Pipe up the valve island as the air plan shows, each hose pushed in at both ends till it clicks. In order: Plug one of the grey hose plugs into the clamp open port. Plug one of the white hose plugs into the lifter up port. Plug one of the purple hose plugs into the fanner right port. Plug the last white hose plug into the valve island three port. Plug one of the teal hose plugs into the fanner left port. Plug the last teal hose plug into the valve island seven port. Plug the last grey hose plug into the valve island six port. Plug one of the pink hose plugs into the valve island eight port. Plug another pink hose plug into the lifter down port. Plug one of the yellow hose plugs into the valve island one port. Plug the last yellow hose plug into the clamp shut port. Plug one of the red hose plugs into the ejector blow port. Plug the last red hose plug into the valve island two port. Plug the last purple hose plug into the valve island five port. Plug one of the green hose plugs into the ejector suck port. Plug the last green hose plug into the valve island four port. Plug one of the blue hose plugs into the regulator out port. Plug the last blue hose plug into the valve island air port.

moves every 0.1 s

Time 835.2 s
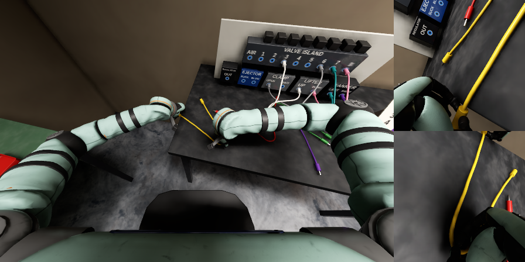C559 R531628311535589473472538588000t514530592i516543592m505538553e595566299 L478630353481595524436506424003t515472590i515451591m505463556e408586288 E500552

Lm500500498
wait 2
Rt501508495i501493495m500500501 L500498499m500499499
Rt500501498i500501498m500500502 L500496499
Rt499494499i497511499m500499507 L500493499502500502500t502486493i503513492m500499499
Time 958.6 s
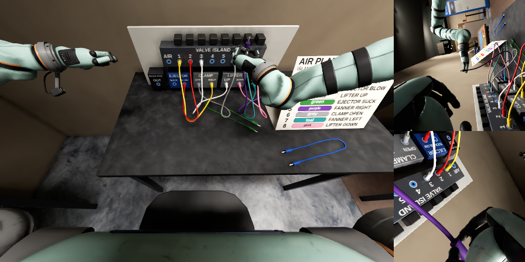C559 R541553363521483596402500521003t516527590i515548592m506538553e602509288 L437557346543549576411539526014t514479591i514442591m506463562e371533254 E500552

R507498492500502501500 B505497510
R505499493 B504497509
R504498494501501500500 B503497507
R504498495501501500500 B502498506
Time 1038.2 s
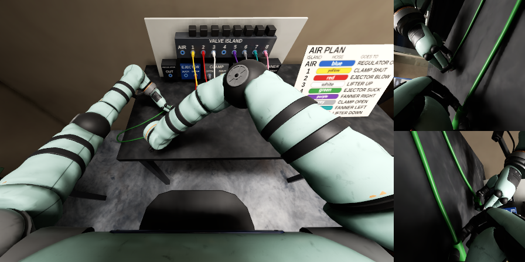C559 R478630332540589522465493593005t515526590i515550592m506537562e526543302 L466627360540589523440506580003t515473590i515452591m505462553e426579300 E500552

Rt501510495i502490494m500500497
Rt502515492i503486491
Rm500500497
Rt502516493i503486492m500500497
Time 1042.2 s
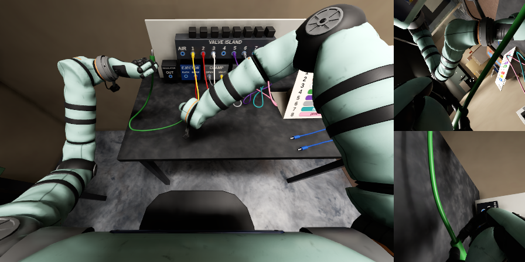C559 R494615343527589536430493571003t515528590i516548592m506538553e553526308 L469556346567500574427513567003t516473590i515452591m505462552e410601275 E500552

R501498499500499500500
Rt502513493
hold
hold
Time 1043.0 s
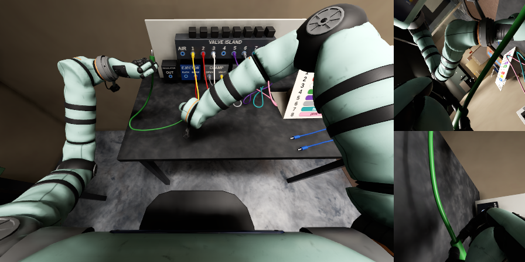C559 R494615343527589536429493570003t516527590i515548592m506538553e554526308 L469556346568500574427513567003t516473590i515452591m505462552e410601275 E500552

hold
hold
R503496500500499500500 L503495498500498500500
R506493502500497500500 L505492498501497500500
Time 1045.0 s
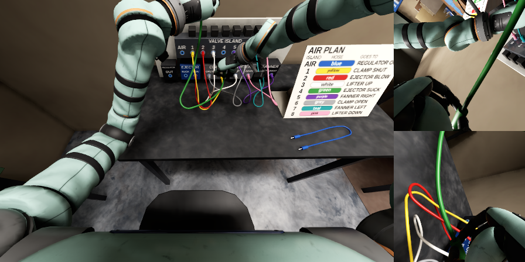C559 R529586371505589545400502506002t516528590i516548591m506538553e572500296 L505524360509491599401511510002t514472590i516452591m505462553e441586298 E500552

R511493509500495499500e504508504 L515495508500494500500e509489507
R507495505500496499500e502506504 L509497505500496500500e505492505
Re500504503 L503497501t503487494i502512493
L500499499t503492496i501508495m500500499
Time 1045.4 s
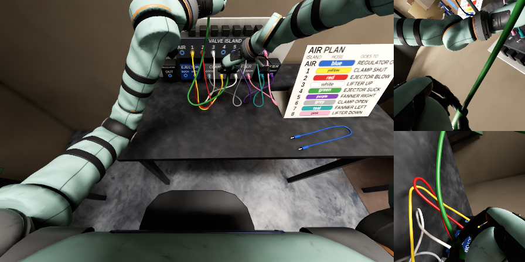C559 R532585373504589545400503501002t516528590i516548591m506538553e573502297 L509523362504491600401511505002t514472590i515452591m505462553e444583300 E500552

Lt503494498i501506497
hold
R500498499 Lt501493497
hold
L499498499
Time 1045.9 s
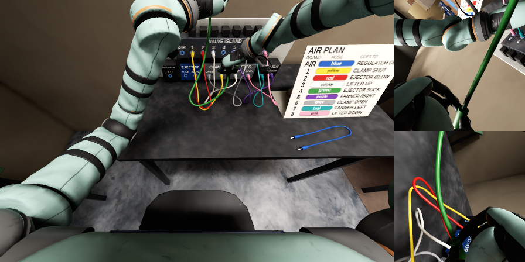C559 R532585373504589545400503502002t516528590i516548591m506538553e573502297 L509524362504491600401510505003t516473590i516452591m505462552e444583300 E500552

L498498499
hold
L499499499
hold
hold
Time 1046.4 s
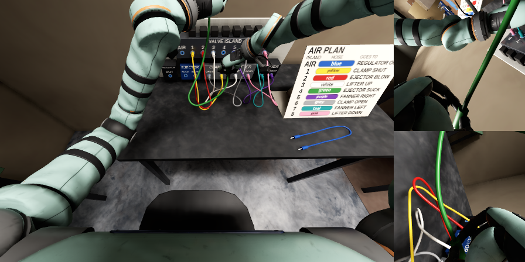C559 R532585373504589545400503502002t516528590i516548591m506538553e573502297 L509524362504491600401510505003t516473590i516452591m505462552e443583300 E500552

B505500500
B518500500
B531501500
B540501499
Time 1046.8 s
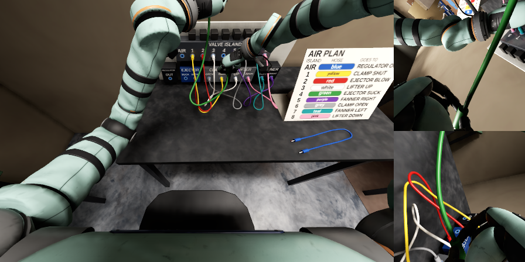C558 R532584375504589546400503502002t516528590i516548591m506538553e573503301 L509523364504490599401510505003t516473590i516452591m505462552e443583303 E500552

B542500499
B538500500
B528501500
B514500499
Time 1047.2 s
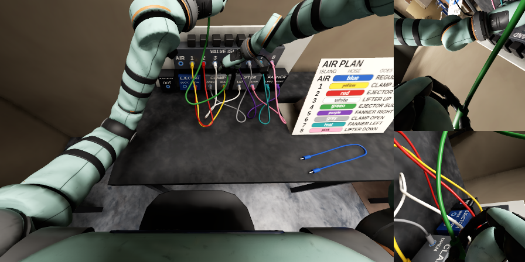C560 R532586372504590544400503502002t516528590i516548591m506538553e574502295 L509525362504492600401510505003t516473590i516452591m505462552e443582298 E500552

hold
hold
hold
hold
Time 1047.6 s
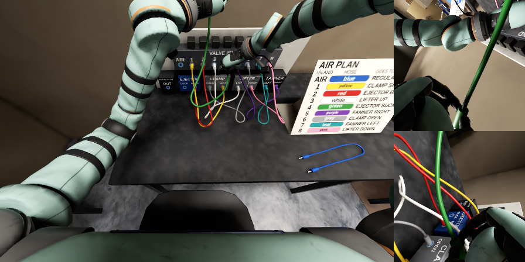C559 R532584373504589546400503502002t516528590i516548591m506538553e573502298 L509523362504490599401510505003t516473590i516452591m505462552e443583301 E500552

hold
hold
hold
hold
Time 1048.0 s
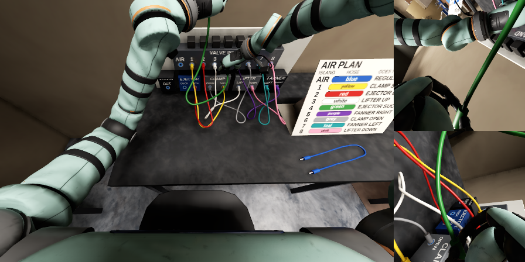C559 R532585373504589545400503502002t516528590i516548591m506538553e573502296 L509524362504491600401510505003t516473590i516452591m505462552e443583299 E500552

R500497497
hold
L499500501
hold
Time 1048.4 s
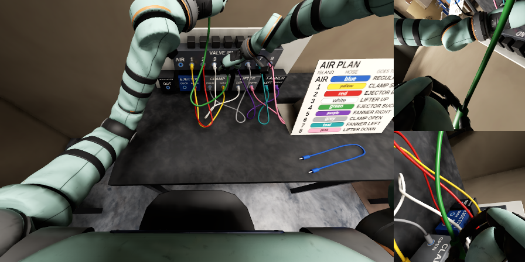C559 R532585373504589545400503502002t516528590i516548591m506538553e573502297 L509524363504491600401510505003t516473590i516452591m505462552e443583300 E500552

hold
hold
hold
Rt501516491
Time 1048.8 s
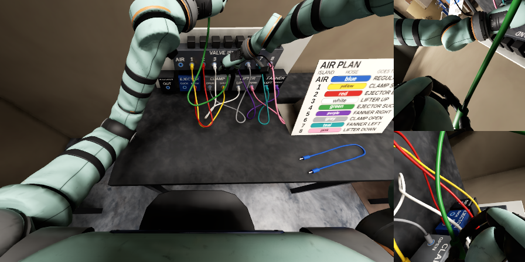C559 R532585373504589545400503502002t516528590i516548591m506538553e573502297 L508524363504491600401510505003t516473590i516452591m505462552e443583300 E500552

hold
hold
hold
hold
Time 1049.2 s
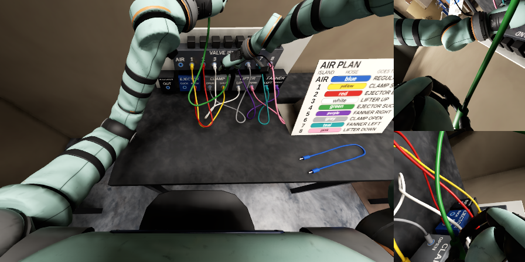C559 R532585373504589545400503502002t516528590i516548591m506538553e573502297 L508524363504491600401510505003t516473590i516452591m505462552e443583300 E500552

hold
R500501503498498503500
R501504507497495506500e510523511
R502506509497494506500e513529512 Lt500492497m500500501
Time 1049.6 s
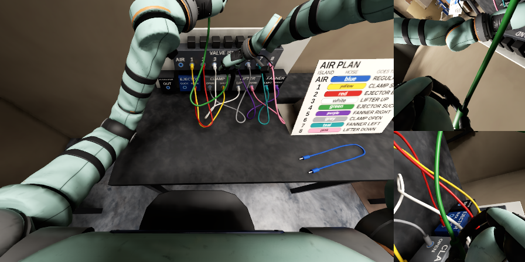C559 R532586375498590543400499498002t516528590i516548591m506538553e576507299 L508524363504491600401511505003t516473590i516452591m505462552e443583300 E500552

R502504509496495506500e509528511
R501502504498497504500
hold
hold
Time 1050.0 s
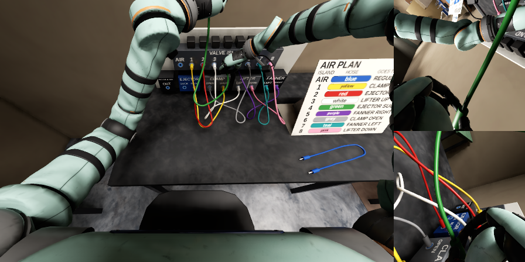C559 R532588377491592539400493493002t516528590i516548591m506538553e578513301 L508524363504491600401510505003t515473590i516452591m505462553e443583299 E500552

hold
hold
R500499500
R500499502
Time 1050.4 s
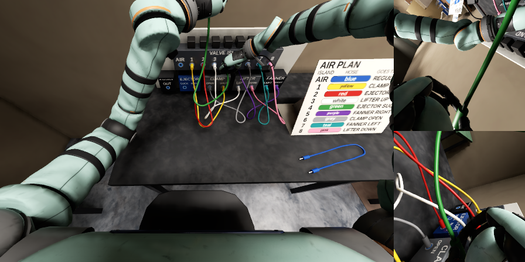C559 R532588378491591539400493493002t516528590i516548591m506538553e578514302 L508524363504491600401510505003t515473590i516452591m505462553e443583300 E500552

R499498504
R498498505
R499499507499500500500e497514506
R500499505
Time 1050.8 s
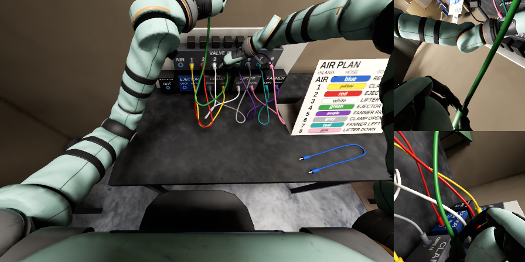C559 R532588380491592539400493493002t516528590i516548591m506538553e577517303 L508524363504491600401510505003t515473590i516452591m505462553e443583300 E500552

R500498502
hold
hold
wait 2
R499498498
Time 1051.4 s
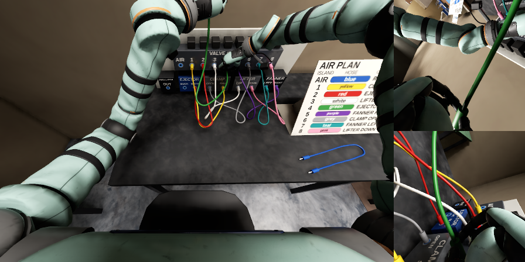C559 R532588382491592538400493493002t516528590i516548591m506538553e577518304 L508524363504491600401510505003t515473590i516452591m505462553e443583300 E500552

R498498498
hold
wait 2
R499499499
R500499501
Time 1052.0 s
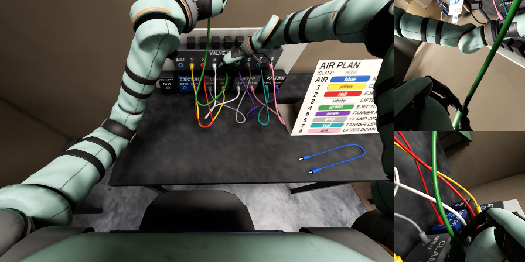C559 R532588382491592538400493493002t516528590i516548591m506538553e577518304 L508524363504491600401510505003t515473590i516452591m505462553e443583300 E500552

R500498502
R500498501t500516490i503486491e502509503
R500498501
R500498501
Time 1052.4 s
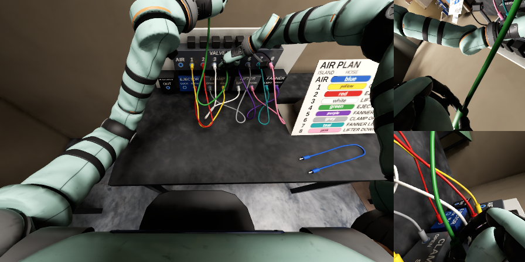C559 R532588383491592538400493493002t515528590i515548591m506538553e577520304 L508524363504491600401510505003t515473590i516452591m505462553e443583300 E500552

R499498501
R499499502e499510503 Le499501500
R499499499e499503502
hold
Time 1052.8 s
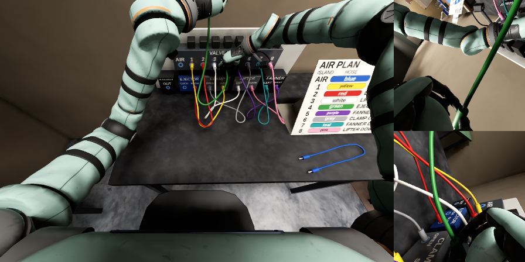C559 R532588384491592538400493493002t515528590i515548591m506538553e577521305 L508524363504491599401510505003t515473590i516452591m505462553e443583300 E500552

hold
hold
hold
hold
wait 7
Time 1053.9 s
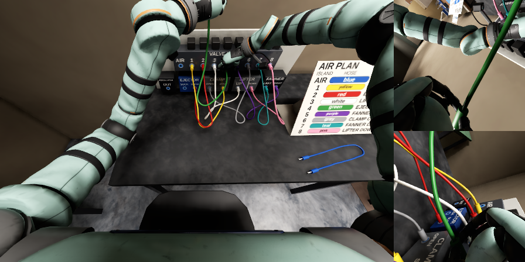C559 R532589384491592538400493493002t515528590i515548591m506538553e577521305 L508525363504491600401510505003t515473590i516452591m505462553e443583300 E500552

R500499498
R500499497
Re504506501
R500498498
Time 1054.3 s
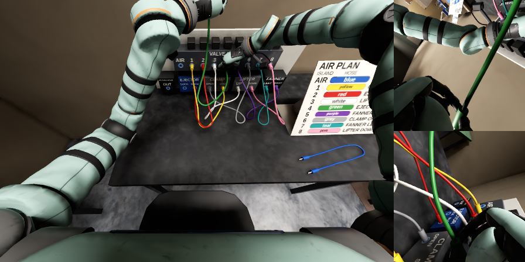C559 R532588383491592538400493493002t515528590i515548591m506538553e578520304 L509524363504491600401511505003t515473590i516452591m505462553e443583300 E500552

R501498499
R500497500
R499499500
R499498500
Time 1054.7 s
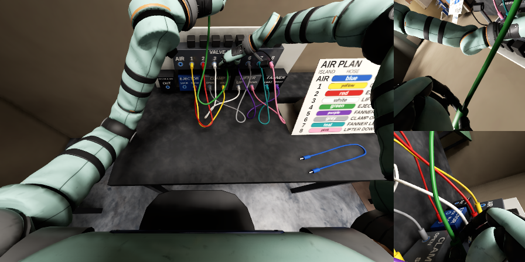C559 R532587383491592538400493493002t515528590i515548591m506538553e578521304 L508523362504491600401510505003t515473590i516452591m505462553e443582300 E500552

R499498500
R499499501
R499499501
R499499500
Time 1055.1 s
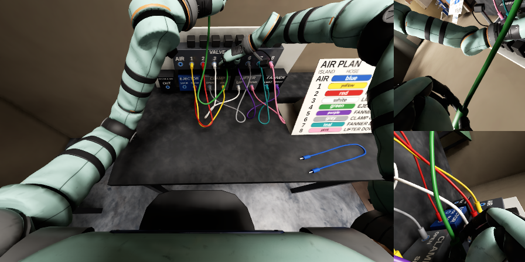C559 R532588384491592538400493493002t515528590i515548591m506538553e578521305 L508523362504491600401510505003t515473590i516452591m505462553e443582300 E500552

hold
R499498499
hold
hold
R499498500501499500500
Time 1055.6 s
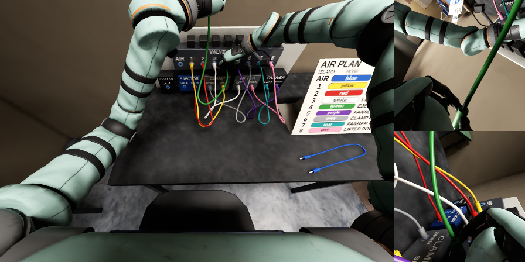C559 R532587384491592538400493493002t515528590i515548591m506538553e578521305 L508523362504491600401510505003t515473590i516452591m505462553e443582300 E500552

R499498502
R499498503501500500500
R499498503
R499498502501500500500
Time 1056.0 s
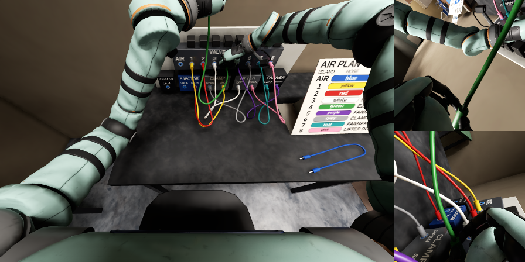C559 R532587386491591539401493493002t516528590i515548591m506538553e577523305 L508523362504491600401510505003t515473590i516452591m505462553e443583300 E500552

R499498502502500500500
R499498503
R499498504501500500500
R499498505502500500500
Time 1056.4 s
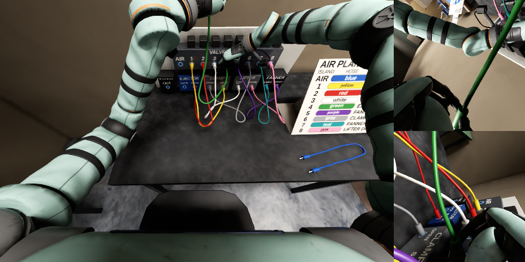C559 R532587387490591541401493492002t516528590i515548591m506538553e577523306 L508523363504491599401510505003t515473590i516452591m505462553e443583301 E500552

R499499505
R500499505
R500499506501500500500
R499499505
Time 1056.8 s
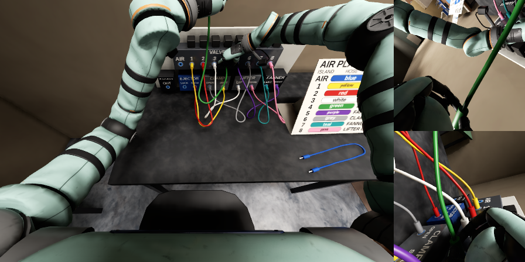C559 R532587388490590542401493492002t517528590i515548591m506538553e576525307 L508523363504491599401510505003t515473590i516452591m505462553e443583301 E500552

R500499504501501500500
hold
hold
hold
hold
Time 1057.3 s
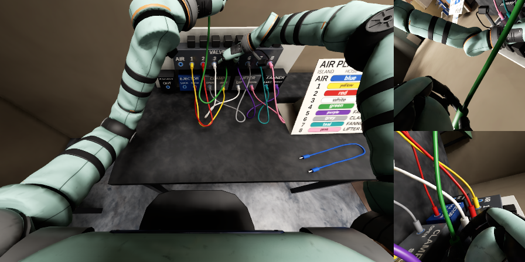C559 R532587389490590543401493493002t517528590i515548591m506538553e576525307 L508523363504491599401510505003t515473590i516452591m505462553e443583301 E500552

R500499501
R500499498
R500499496
R500499495
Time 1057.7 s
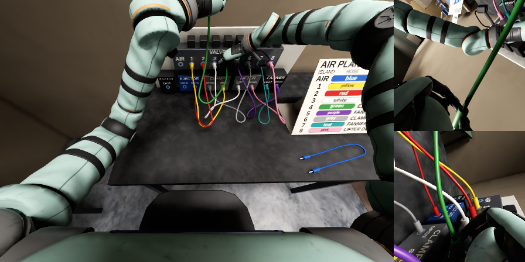C559 R532587387490590543401493493002t516528590i515548591m506538553e578523305 L508523363504491600401510505003t515473590i516452591m505462553e443582300 E500552

R499498494
R499498493
hold
R499497495
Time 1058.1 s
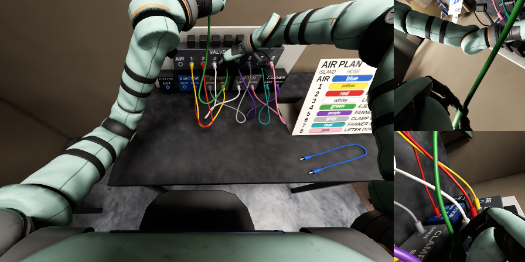C559 R532587386491590543401493493002t514528590i515548592m506538553e579522304 L508523362504491600401510505003t515473590i516452591m505462553e443582299 E500552

hold
hold
hold
R499497497
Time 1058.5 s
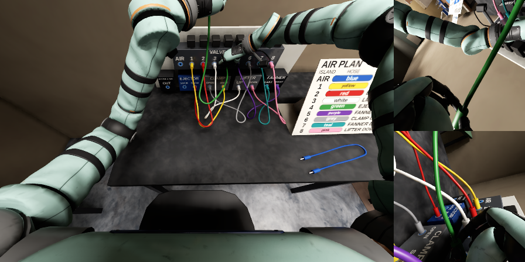C559 R532587386491590543400493493002t514528590i515548592m506538553e579522304 L508523362504491600401510505003t515473590i516452591m505462553e443582299 E500552

hold
hold
hold
R499498498
hold
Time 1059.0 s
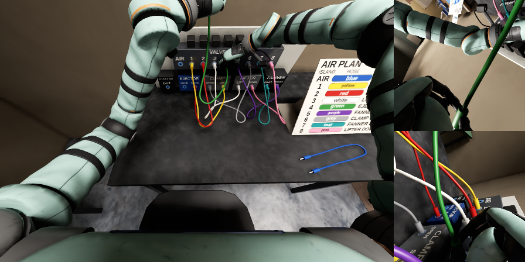C559 R532587386491590543401493493002t514528590i515548592m506538553e578522304 L508523362504491600401510505003t515473590i516452591m505462553e443582299 E500552

hold
hold
R499498498
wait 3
Rt502513493i503488493
Rt501505498i501495498
Rt500499500i500501500
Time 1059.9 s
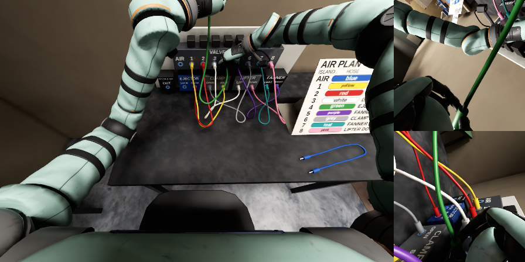C559 R532587386490590543401493493003t515528590i515548592m506538553e578522305 L508523362504491600401510505003t515473590i516452591m505462553e443582300 E500552

Rt500499500
Rt500498500i500502500
Rt500498500i500502500
Rt500495500i500506499m500500501
